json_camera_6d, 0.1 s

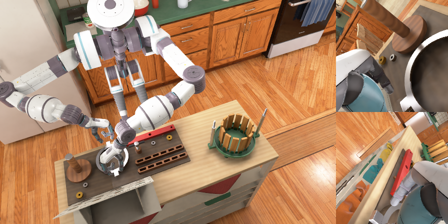R -353 152 1409, 17 83 53, 93 -31 18, 23, tips 22 28 153, 22 88 154, 8 54 93. L -279 305 1286, 18 83 53, 93 -31 18, 23, tips 21 -28 153, 22 -88 155, 9 -54 93. Base. Camera 1252, -6 -63 -78
{"right": {"position": [-0.353, 0.152, 1.409], "rotation": [-0.318, -0.459, 0.830, 0.932, -0.312, 0.184], "gripper": 0.023, "thumb": [0.022, 0.028, 0.153], "index": [0.022, 0.088, 0.154], "middle": [0.008, 0.054, 0.093]}, "left": {"position": [-0.279, 0.305, 1.286], "rotation": [-0.318, -0.458, 0.830, 0.932, -0.313, 0.184], "gripper": 0.023, "thumb": [0.021, -0.028, 0.153], "index": [0.022, -0.088, 0.155], "middle": [0.009, -0.054, 0.093]}, "base": [0.000, 0.000, 0.000]}

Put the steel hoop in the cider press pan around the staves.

{"right": {"position": [-0.354, 0.171, 1.432], "rotation": [-0.318, -0.459, 0.829, 0.932, -0.313, 0.184], "gripper": 0.023, "thumb": [0.022, 0.028, 0.153], "index": [0.022, 0.088, 0.155], "middle": [0.008, 0.054, 0.093]}, "left": {"position": [-0.276, 0.323, 1.306], "rotation": [-0.318, -0.460, 0.829, 0.932, -0.314, 0.184], "gripper": 0.024, "thumb": [0.021, -0.027, 0.153], "index": [0.022, -0.089, 0.154], "middle": [0.009, -0.054, 0.093]}, "base": [0.000, 0.000, 0.000]}
